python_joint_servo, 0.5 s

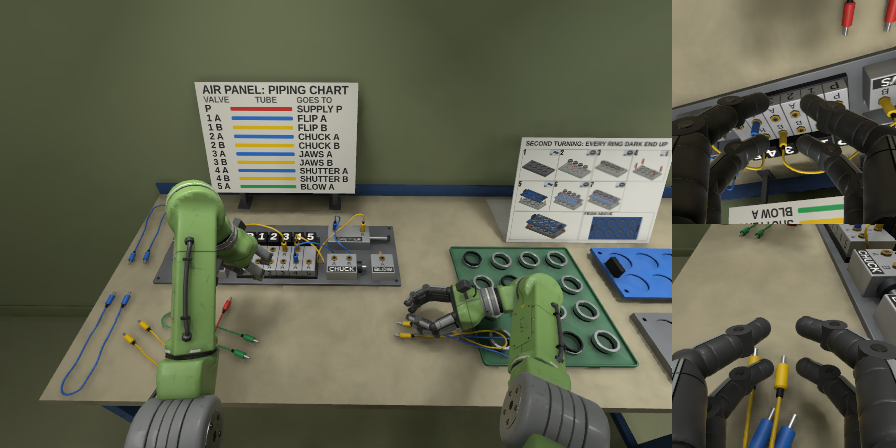R joints 28 -3 65 14 110 -134 25, 492 -178 57, 6 91 -40, 100 -5 4, 18, tips 18 -17 147, 18 17 147, -18 17 147, -18 -16 146. L joints 2 -10 66 71 61 -141 -55, 551 188 159, 29 -10 -95, 34 94 0, 22, tips 18 19 146, 18 -19 147, -18 -19 146, -18 19 146. Torso joints 772. Base. Head 0 46. Camera 115 -1 741, 70 0 -72, 0 -100 0
right.servo_j([0.486, -0.045, 1.140, 0.246, 1.917, -2.341, 0.429])
right.gripper.move(0.018)
right.move_thumb(0.018, -0.017, 0.147)
right.move_index(0.018, 0.017, 0.147)
right.move_middle(-0.018, 0.017, 0.147)
right.move_ring(-0.018, -0.016, 0.146)
left.servo_j([0.043, -0.181, 1.144, 1.244, 1.073, -2.453, -0.954])
left.gripper.move(0.022)
left.move_thumb(0.018, 0.019, 0.146)
left.move_index(0.018, -0.019, 0.147)
left.move_middle(-0.018, -0.019, 0.146)
left.move_ring(-0.018, 0.019, 0.146)
torso.move(0.772)
base.move(0.000, 0.000, 0.000)
head.move(0.000, 0.798)

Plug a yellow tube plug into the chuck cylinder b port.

right.servo_j([0.491, 0.004, 1.100, 0.201, 1.944, -2.359, 0.454])
right.move_ring(-0.018, -0.017, 0.146)
left.servo_j([0.042, -0.182, 1.147, 1.241, 1.073, -2.454, -0.954])
